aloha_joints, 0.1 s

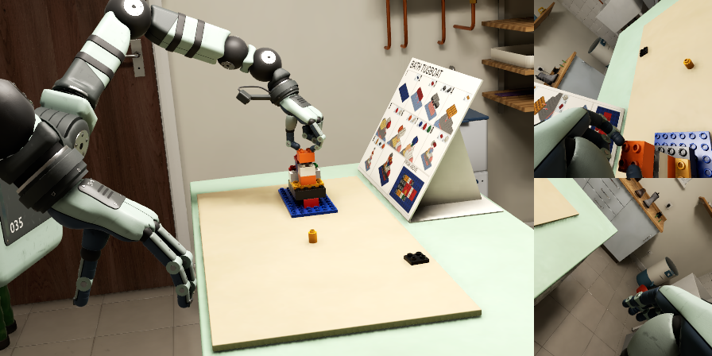R joints 158 69 53 103 76 -15 -68, 463 -371 213, 0 0 -100, 98 21 0, 81, tips 13 -10 103, 18 89 104, 3 89 105, -11 90 102. L joints 165 42 -29 88 -12 -41 -62, 474 489 132, 0 0 -100, -91 41 0, 16, tips 14 -19 91, 15 -58 92, 5 -38 53, -8 -36 47. Torso joints 603. Base. Camera 748 -957 490, -23 94 -27, 97 22 -8
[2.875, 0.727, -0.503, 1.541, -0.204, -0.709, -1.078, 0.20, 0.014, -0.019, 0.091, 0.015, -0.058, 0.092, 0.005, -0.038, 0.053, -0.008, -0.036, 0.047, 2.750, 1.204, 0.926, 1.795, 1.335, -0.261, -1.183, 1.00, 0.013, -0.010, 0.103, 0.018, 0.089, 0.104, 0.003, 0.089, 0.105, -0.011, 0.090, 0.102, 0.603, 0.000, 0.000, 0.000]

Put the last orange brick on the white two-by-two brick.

[2.865, 0.734, -0.502, 1.537, -0.206, -0.704, -1.083, 0.02, 0.015, -0.030, 0.086, 0.016, -0.047, 0.087, 0.005, -0.038, 0.053, -0.008, -0.035, 0.047, 2.749, 1.203, 0.926, 1.794, 1.334, -0.261, -1.182, 1.00, 0.013, -0.010, 0.103, 0.018, 0.089, 0.104, 0.003, 0.089, 0.105, -0.011, 0.090, 0.102, 0.603, 0.000, 0.000, 0.000]
